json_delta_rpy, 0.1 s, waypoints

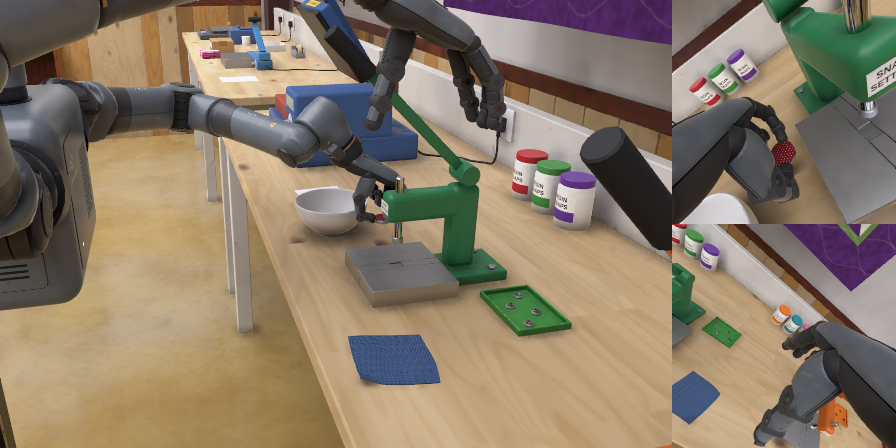R 524 -306 371, 0 0 -100, 100 0 0, 96, tips 17 -13 122, 29 106 124, 6 107 125, -18 107 121. L 631 130 67, 3 -11 -99, -100 1 -3, 14, tips 17 -24 107, 26 -67 109, 6 -44 66, -13 -42 58. Camera 257 -935 524, 24 89 -38, 97 -26 0

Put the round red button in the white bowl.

{"right": {"position": {"x": 0.0, "y": 0.1, "z": 0.2}, "rotation": {"roll": 0.0, "pitch": -0.1, "yaw": 0.0}}, "left": {"position": {"x": -22.7, "y": 53.3, "z": 25.2}, "rotation": {"roll": 2.7, "pitch": -3.6, "yaw": 1.9}, "grip": 0.11, "thumb": {"thumb_x": 0.7, "thumb_y": -1.7, "thumb_z": -0.9}, "index": {"index_x": 0.0, "index_y": 4.5, "index_z": -1.5}, "middle": {"middle_x": 0.0, "middle_y": 0.0, "middle_z": -0.1}, "ring": {"ring_x": 0.2, "ring_y": 0.7, "ring_z": 0.7}}}
